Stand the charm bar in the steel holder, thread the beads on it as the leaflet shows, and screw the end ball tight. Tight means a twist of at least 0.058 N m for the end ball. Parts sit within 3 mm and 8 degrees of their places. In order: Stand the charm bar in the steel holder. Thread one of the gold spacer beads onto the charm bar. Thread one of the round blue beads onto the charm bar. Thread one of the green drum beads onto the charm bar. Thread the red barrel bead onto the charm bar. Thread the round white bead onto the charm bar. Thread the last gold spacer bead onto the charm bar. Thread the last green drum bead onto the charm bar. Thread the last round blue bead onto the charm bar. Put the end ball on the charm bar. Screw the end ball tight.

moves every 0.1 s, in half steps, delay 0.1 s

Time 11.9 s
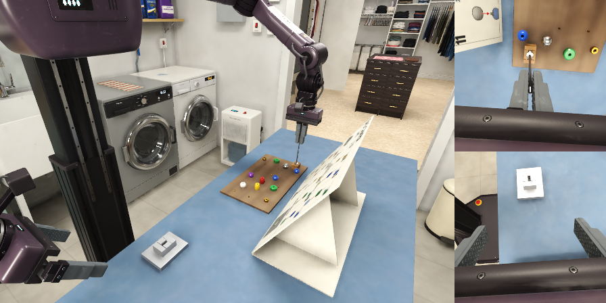C528 R437589322539574555581500442110e344521314 L564599451500600501419499559004e514485485

L497498501
hold
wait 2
L497496501500500500504
L499492502
L500484500
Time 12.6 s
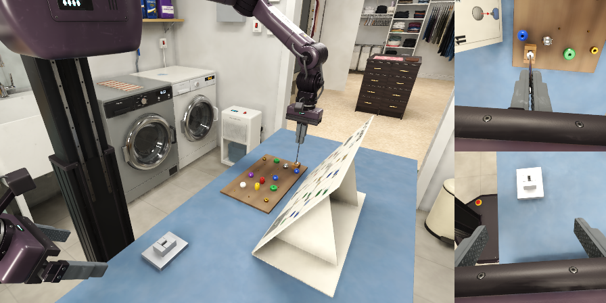C528 R437589322539574555581500442110e344521314 L564599451500600501419499559003e514485485

L498480499
L498480499
L498480499
L498482499
L496488499
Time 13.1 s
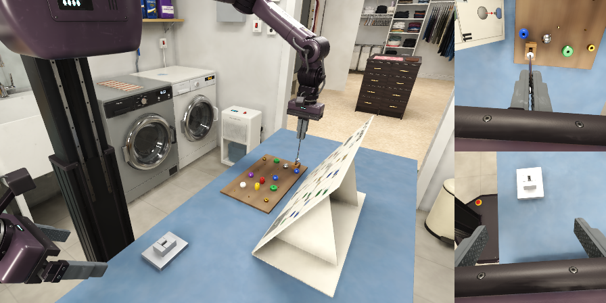C528 R437589322539574555581500442110e344521314 L564595451500600501419499559003e513483486

L498494499
hold
hold
hold
L496484501
L492470497
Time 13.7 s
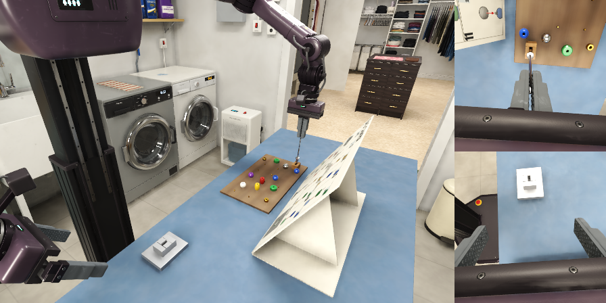C528 R437589322539574555581500442110e344521314 L564594451499600501419499559003e513483487

L480462485
L464464469
L448474455e498486506
L433486442
L427494435500500500500
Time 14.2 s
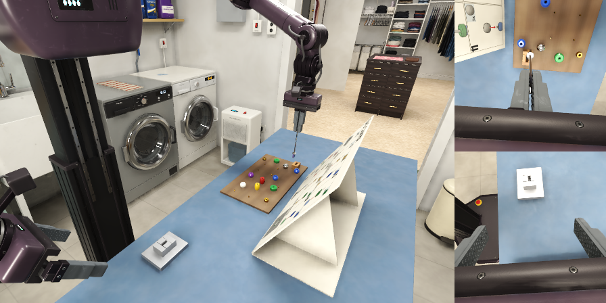C528 R437589323539574555581500442110e344521314 L557586445500600501419499559003e511480490

L425498435
L427498435
L429498434
L431500435
L429500436
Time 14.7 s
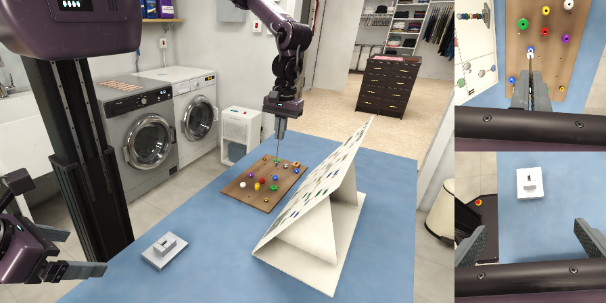C528 R437589322539574555581500442110e344521314 L538585427500600501419500559003e513481487

L426502437e521508456
L426502437e522510446
L429502436e522514442
L429502436e520520435
L430500437e517520430
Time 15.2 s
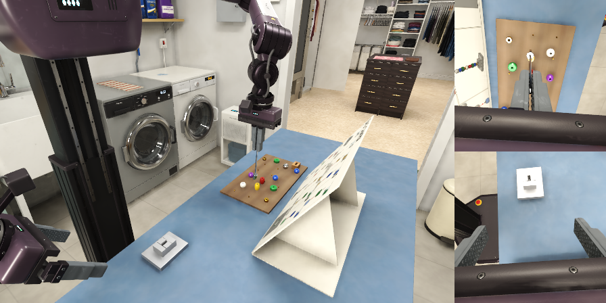C528 R436589322539574555581500442110e344521314 L518586409500600501419500559003e519484475

L430498437e515518429
L430498437e513514424
L430498439
L428498438
L427498435
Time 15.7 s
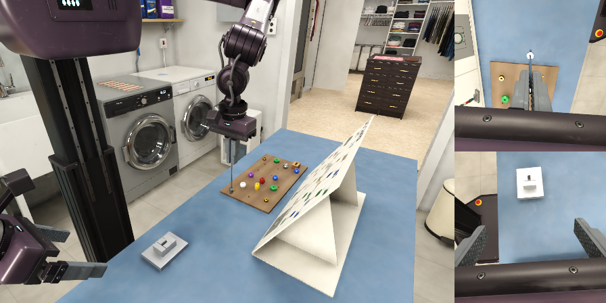C528 R436589322539574555581500442110e344521314 L500586391500600501419499559003e522489455

L427500435e492502398
L427500434e485492392
L429500436e479486394
L427500440e471496404
L428500438e463504410
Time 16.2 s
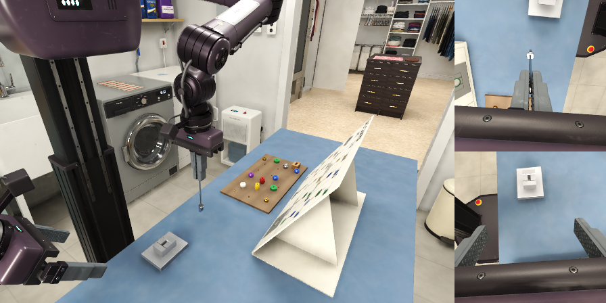C528 R436589322539574555581500442110e344521314 L480586372500600501419499559003e519490428

L430502439e456496410
L441510449e456494422
L454516460
L470522477
L484522491
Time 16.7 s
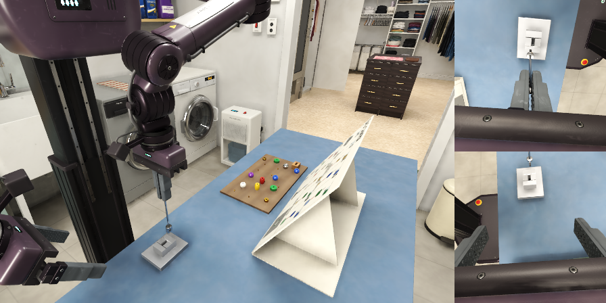C528 R436589322539574555581500442110e344521314 L463589357500600501419499559003e509490406

L494514498
hold
hold
hold
hold
hold
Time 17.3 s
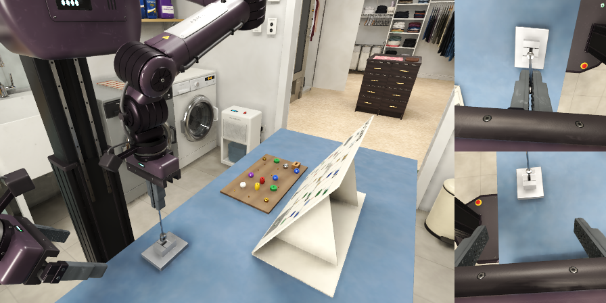C528 R436589322539574555581500442110e344521314 L461592355500600501419499559003e506492404

L503498505
L502498507
hold
hold
hold
L499502504
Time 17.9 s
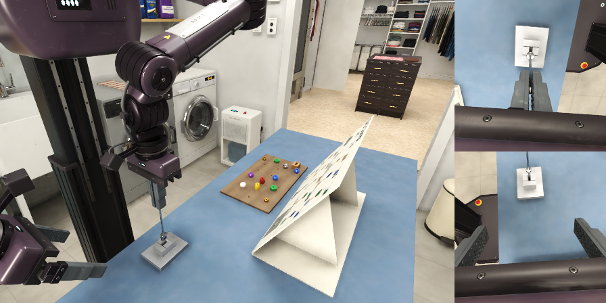C528 R436589322539574555581500442110e344521314 L461592355500600501419499559003e507492405

L497504503
L497504503
L499504504
L501506504
L501506504
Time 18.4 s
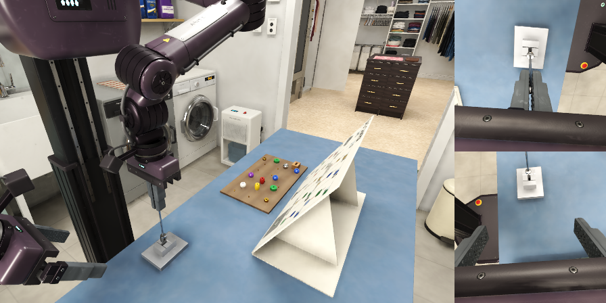C528 R436589322539574555581500442110e344521314 L461593355500600501419499559003e506493404

L499506504
L499504504
L499504502
L501506503
L501508504
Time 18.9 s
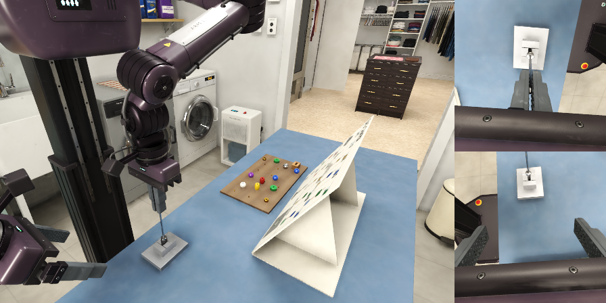C528 R436589322539574555581500442110e344521314 L461595355500600501419499559003e506494405

L499508504
L499508504
L501508503
L501506503
L499506504
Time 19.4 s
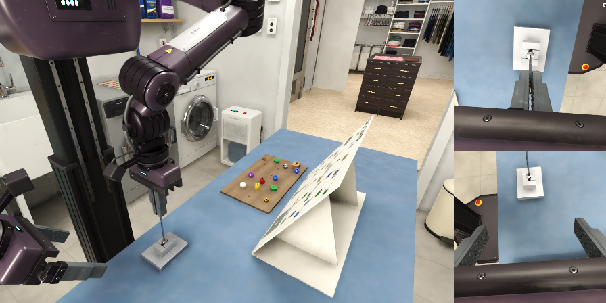C528 R436589322539574555581500442110e344521314 L461598355500600501419499559003e506495405

hold
hold
L499500504
hold
hold
L501500503500500500525
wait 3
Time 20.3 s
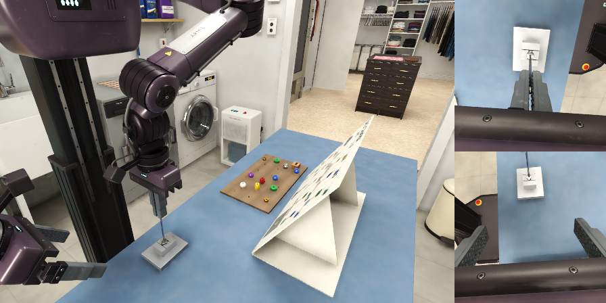C528 R436589322539574555581500442110e344521314 L461598356500600501419500559003e505496405

L499500504
hold
hold
hold
L499488502
L501474504
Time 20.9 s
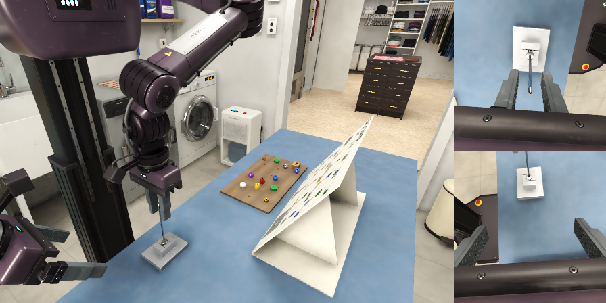C528 R436589322539574555581500442110e344521314 L461599356500600501419500559028e505496405

L501458504
L503448505
L515444513
L530450525e526464523
L549474537
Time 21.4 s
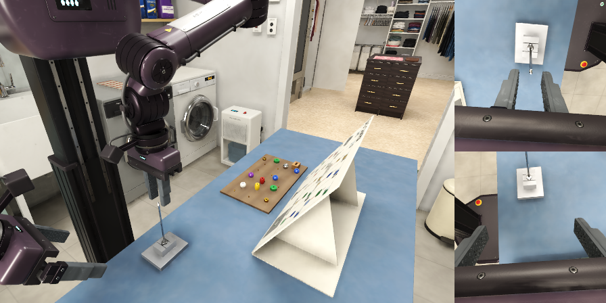C528 R436589322539574555581500442110e344521314 L462587357500600500419500559028e509490407

L563502544
L568518548
L567522546
L565522545
L565524547e520494555
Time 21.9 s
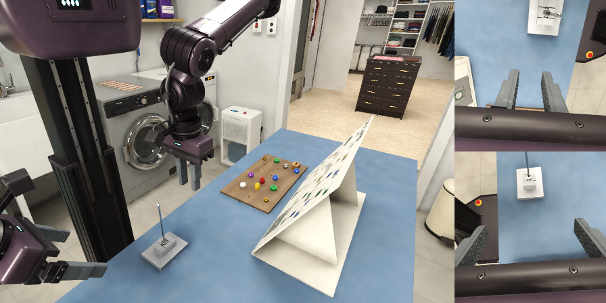C528 R437589322539574555581500442110e344521314 L478587368500600501419500559028e518487422

L563522546
L565520547
L566522547
L566524547
L569524546
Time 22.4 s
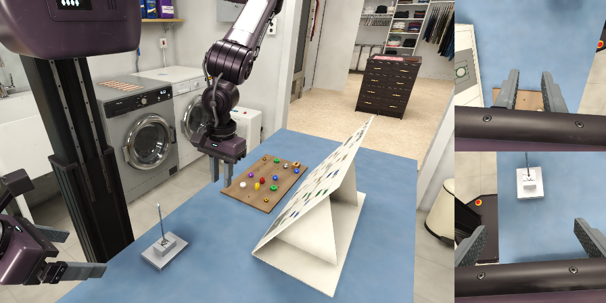C528 R436589322539574555581500442110e344521314 L496594380500600501419499559028e522486438

L567524546e505492542
L565524545
L565524547
L565528547
L561532544
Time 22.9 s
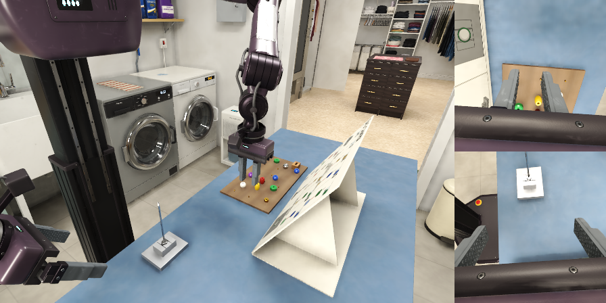C528 R436589322539574555581500442110e344521314 L515601392500600501419499559028e523485450

L552544539
L544556532
L528558522e492538499
L511550512
L503538505
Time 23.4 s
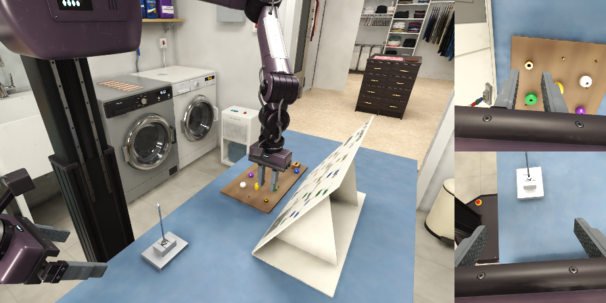C528 R437589322539574555581500442110e344521314 L528614401500600501419499559028e522491454

L499528502
L497516501
L497504501
hold
hold
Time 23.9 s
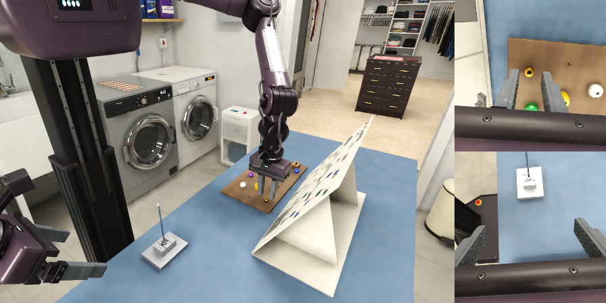C528 R436589322539574555581500442110e344521314 L529621402500600501419499559028e521496452

L499508502
L500516500
L500520500
L500518500
hold
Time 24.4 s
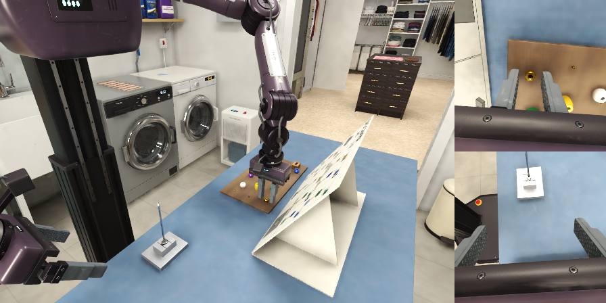C528 R436589322539574555581500442110e344521314 L529624402500600501419499559028e520498450

L499502502
hold
hold
L497498501500500500497
hold
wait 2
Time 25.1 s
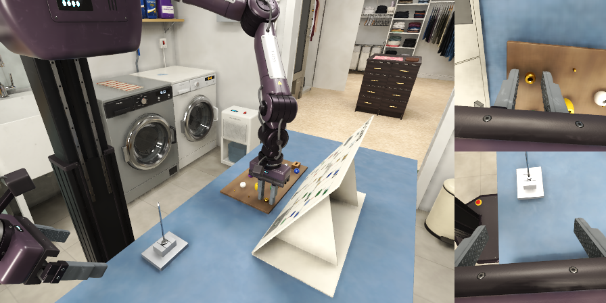C528 R436589322539574555581500442110e344521314 L529625401500600501419499559025e520499450

L499500502500500500497
hold
L499498502500500500497
L499498502
L499498502500500500497
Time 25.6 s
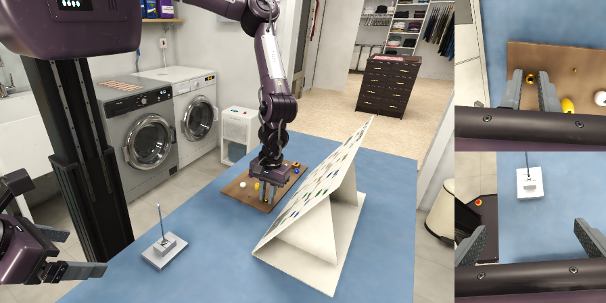C528 R436589322539574555581500442110e344521314 L529625401500600501419499559019e520499450

hold
L499500502500500500497
hold
L497498501498500499497
hold
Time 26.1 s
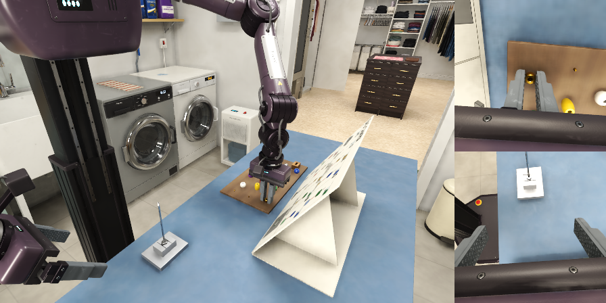C528 R436589322539574555581500442110e344521314 L529625401500600501419499559013e520499450

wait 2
L499500502
L499498502
L499488502
L499474502
L499458502
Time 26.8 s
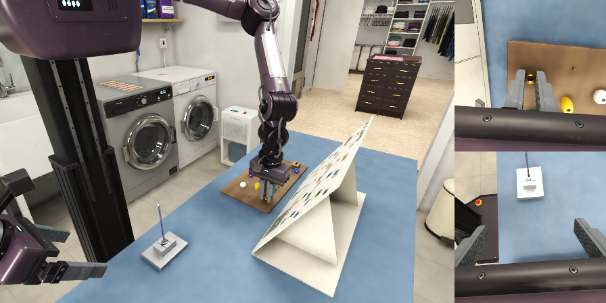C528 R436589322539574555581500442110e344521314 L529624401500600500419500559013e520498451

L497446501
L491432495
L482424490e509458511
L468424481
L456432475502500501500
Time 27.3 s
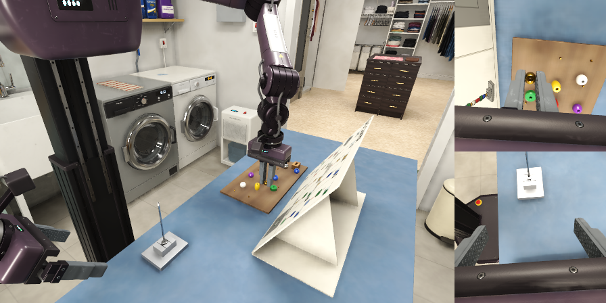C528 R436589322539574555581500442110e344521314 L526606400500600500419500559013e522489456

L449442468
L445452463
L439462463
L432470465
L431474460e501496452
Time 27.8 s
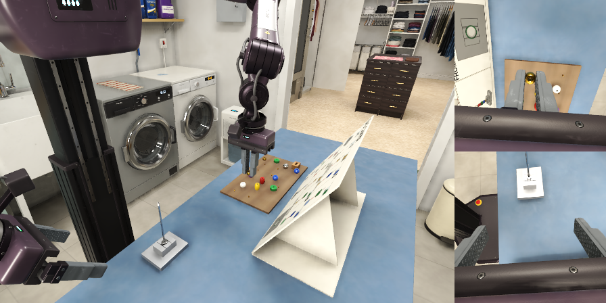C528 R436589322539574555581500442110e344521314 L511593390500600501419500559013e523484453

L432476456
L433476454
L432476456
L434476457
L432474456
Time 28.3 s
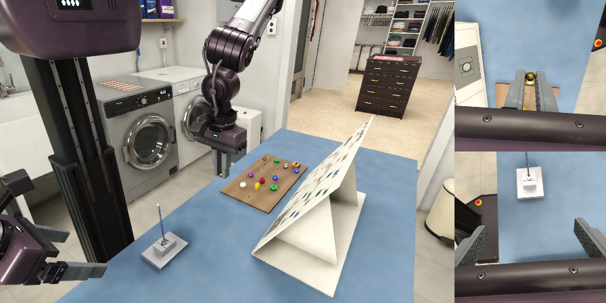C528 R436589322539574555581500442110e344521314 L493586377500600501419500559013e523485438

L432474458e484496434
L433476461e480494432
L434476457e476480427
L432478456e472480427
L432488456e465494429
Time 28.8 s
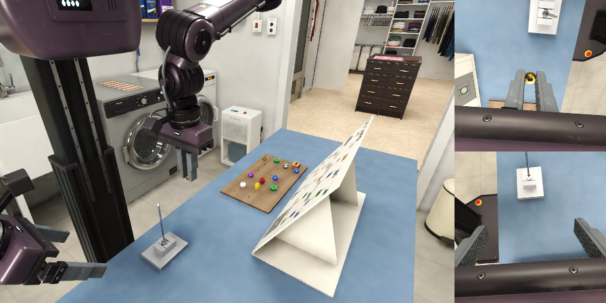C528 R436589322539574555581500442110e344521314 L475580364500600501419500559013e518483420

L433500461
L449518470
L468532481
L485534493
L494528500
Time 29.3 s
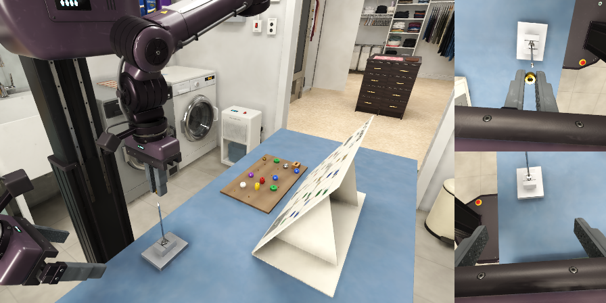C528 R436589322539574555581500442110e344521314 L461584355500600501419499559013e509486405

L499516504
hold
hold
L497500503
L495502503
L495504503
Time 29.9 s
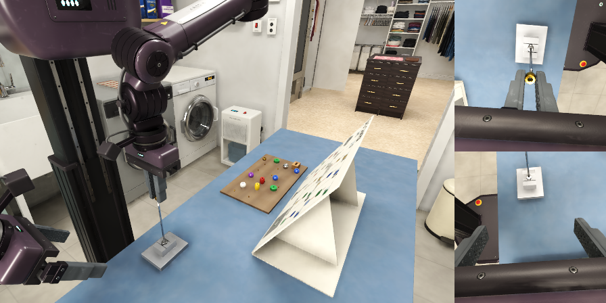C528 R436589322539574555581500442110e344521314 L461587355500600501419499559013e507488404

L499504504
L499506504
L499506504
L499506504
L501504503
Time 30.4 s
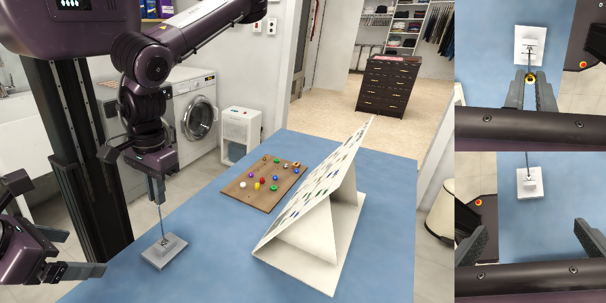C528 R436589322539574555581500442110e344521314 L460589355500600501419499559013e507489404

L501506503
L501508504
L499510504
L497510501
L497506501
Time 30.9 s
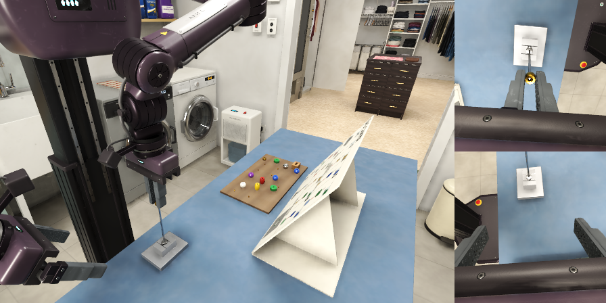C528 R436589322539574555581500442110e344521314 L460591356500600501419499559013e507491404

hold
hold
L501502504
L501506503
L503510503
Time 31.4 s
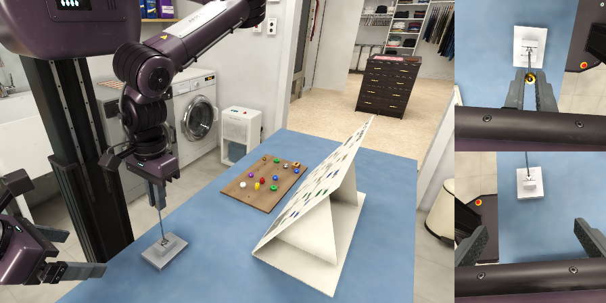C528 R436589322539574555581500442110e344521314 L460592356500600501419499559013e506491404

L501514503
L501520504
L501522504
L501522503
L499524502
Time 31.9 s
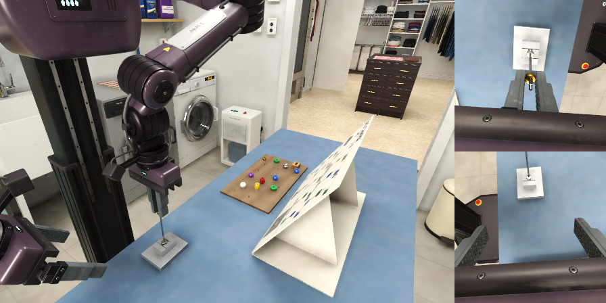C528 R436589322539574555581500442110e344521314 L461598356500600501419499559013e506494404

L499524502
L499524504
L497524503e491508495
L497522503e492506493
L499520504
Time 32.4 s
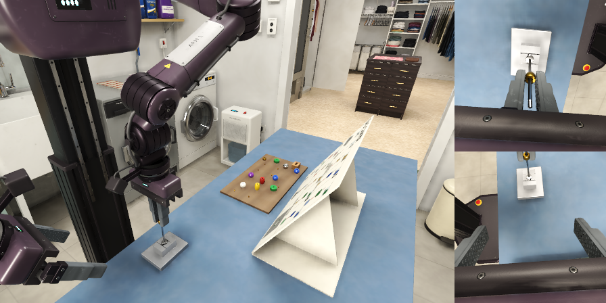C528 R436589322539574555581500442110e344521314 L460605356500600501419499559013e504497403

L499516504
L499512502
L499508502
hold
hold
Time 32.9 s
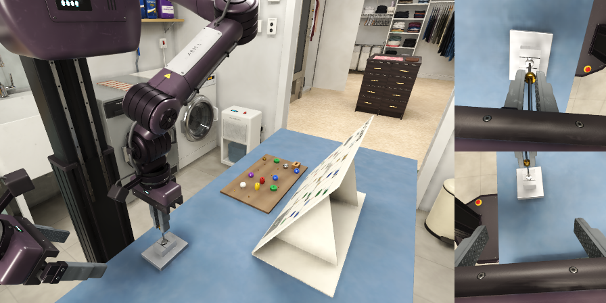C528 R436589322539574555581500442110e344521314 L460608356500600501419499559013e502500403

hold
L499498504500500500520
hold
hold
hold
hold
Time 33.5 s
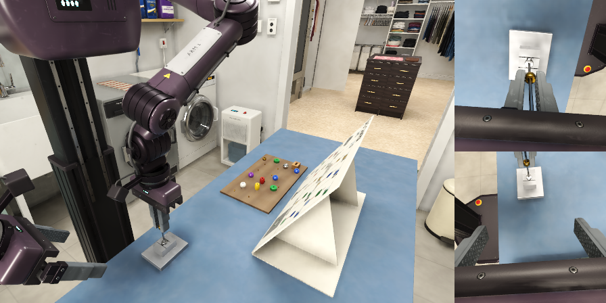C528 R436589322539574555581500442110e344521314 L460608356500600501419499559014e502500403

hold
L501500503
hold
hold
hold
L505490510
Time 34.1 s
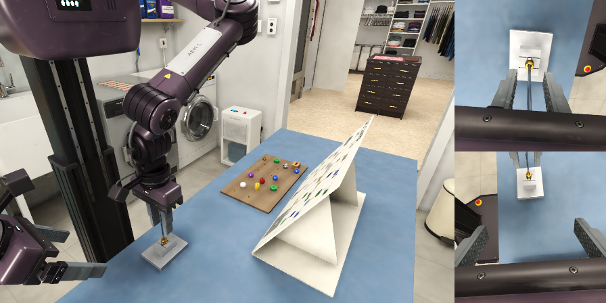C528 R436589322539574555581500442110e344521314 L460609356500600501419499559033e502500403

L513482519
L522474528
L527468539
L535462547
L542464556
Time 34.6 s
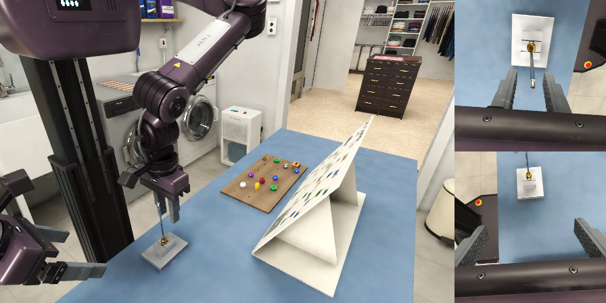C528 R436589322539574555581500442110e344521314 L465603361500600501419499559033e508496408

L552476559e540468558
L556490561e535474560
L560500560e532476563
L563504559
L565504558
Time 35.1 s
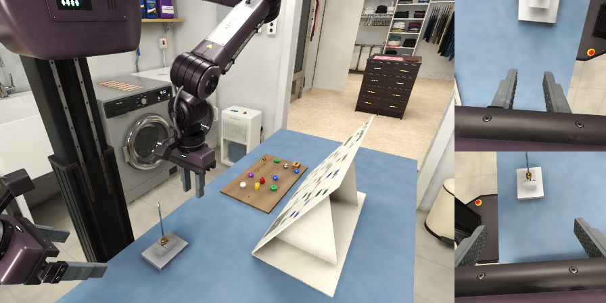C528 R436589322539574555581500442110e344521314 L479598377500600501419499559033e519488425

L565504558
L565506559
L565506558
L565506559e505498580
L563504559
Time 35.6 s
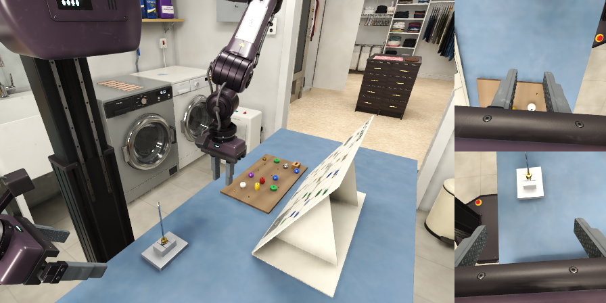C528 R436589322539574555581500442110e344521314 L497600392500600501419499559033e523484445

L563506559e495504572
L563508557e492504569
L563508559
L563506557
L564506555
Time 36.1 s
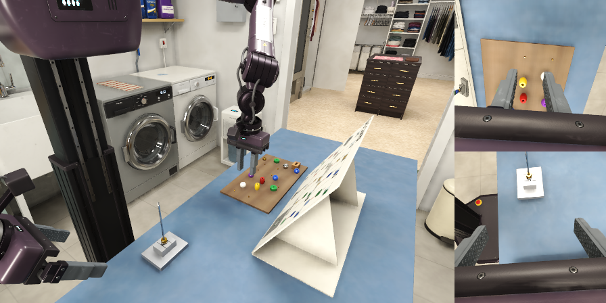C528 R436589322539574555581500442110e344521314 L514602408500600501419499559033e522484465

L563506557e487500546
L563508559
L560514560
L555526556
L549538550
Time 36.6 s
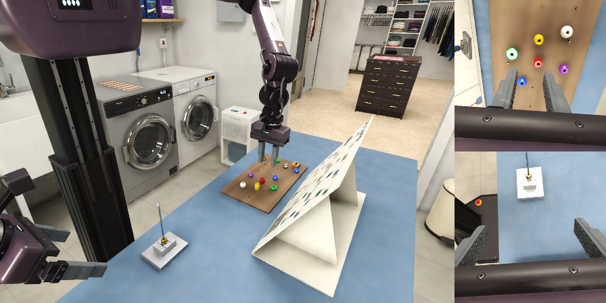C528 R436589322539574555581500442110e344521314 L532604423500600501419499559033e518484476

L535546533
L520550515
L507542504
L501528503e496526492
L497514501e496518499
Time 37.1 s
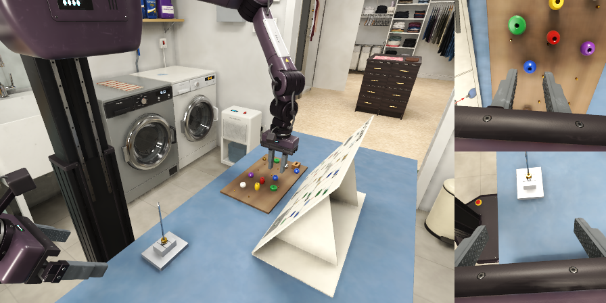C528 R437589322539574555581500442110e344521314 L541617431499600501419499559033e518489473

L497504503
hold
hold
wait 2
L498498499
hold
